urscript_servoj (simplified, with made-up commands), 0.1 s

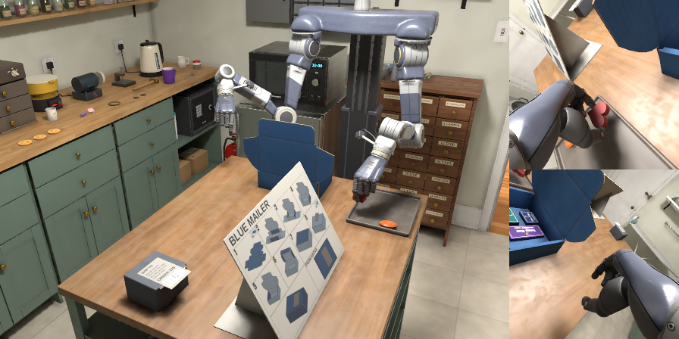R joints 20 28 37 101 34 -116 -68, 422 -375 1049, 15 9 -99, 84 51 17, 22, tips 15 21 125, 15 73 125, 6 43 74, -10 40 66, -21 39 60. L joints 31 18 -33 94 19 -73 -14, 523 185 949, 0 0 -100, -95 32 0, 22, tips 15 -21 124, 15 -72 125, 6 -44 70, -10 -40 63, -21 -40 57. Torso joints 707. Base. Camera 1801 470 1685, -79 -42 -45, -47 88 -2
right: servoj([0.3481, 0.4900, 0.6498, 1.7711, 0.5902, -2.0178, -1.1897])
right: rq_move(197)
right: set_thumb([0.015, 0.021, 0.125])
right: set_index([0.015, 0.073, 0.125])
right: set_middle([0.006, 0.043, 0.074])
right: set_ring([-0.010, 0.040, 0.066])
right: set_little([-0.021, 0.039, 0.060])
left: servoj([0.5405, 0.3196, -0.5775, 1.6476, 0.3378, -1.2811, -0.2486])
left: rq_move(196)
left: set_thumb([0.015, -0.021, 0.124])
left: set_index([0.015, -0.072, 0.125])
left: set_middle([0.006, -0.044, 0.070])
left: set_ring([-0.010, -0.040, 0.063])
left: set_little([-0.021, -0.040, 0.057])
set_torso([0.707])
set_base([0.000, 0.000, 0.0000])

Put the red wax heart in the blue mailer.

right: set_little([-0.022, 0.040, 0.059])
left: servoj([0.4877, 0.2598, -0.6084, 1.7844, 0.2500, -1.3523, -0.1382])
left: rq_move(236)
left: set_thumb([0.016, -0.036, 0.121])
left: set_index([0.016, -0.058, 0.122])
left: set_middle([0.006, -0.044, 0.068])
left: set_ring([-0.010, -0.040, 0.060])
left: set_little([-0.020, -0.040, 0.055])
set_base([0.000, 0.000, 0.0001])
